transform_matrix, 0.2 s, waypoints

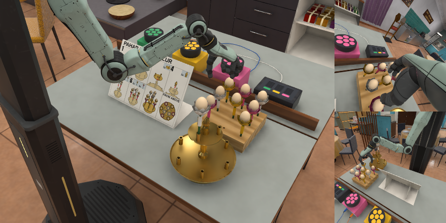R 570 -323 285, -1 0 -100, 78 -63 -1, 70, tips 19 11 148, 31 101 150, 8 101 150, -13 49 80. Base. Camera -371 -978 1060, 52 54 -66, 72 -69 0
matrix: 0.626 0.780 -0.009 0.570 0.780 -0.626 -0.001 -0.323 -0.006 -0.007 -1.000 0.285; gripper: 0.070; thumb: 0.019 0.011 0.148; index: 0.031 0.101 0.150; middle: 0.008 0.101 0.150; ring: -0.013 0.049 0.080
base: 0.000 0.000 0.000

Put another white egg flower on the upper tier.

matrix: 0.605 0.796 0.003 0.590 0.796 -0.605 -0.001 -0.314 0.001 0.003 -1.000 0.247; middle: 0.008 0.100 0.150; ring: -0.013 0.049 0.079
